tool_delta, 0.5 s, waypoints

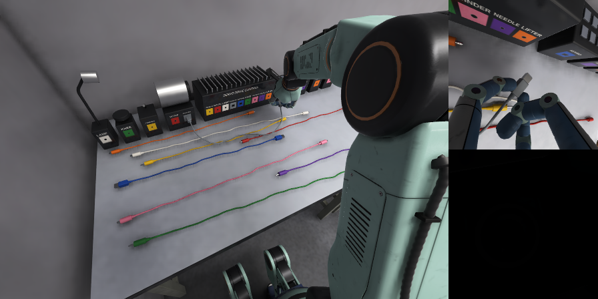R 236 401 619, 13 82 56, 96 -24 13, 19, tips 0 -20 145, -18 -10 96, -11 7 147. Base. Camera 466, 0 75 67, 100 0 0

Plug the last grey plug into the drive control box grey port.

R488407467528511463498t500501499i500500500m502498499
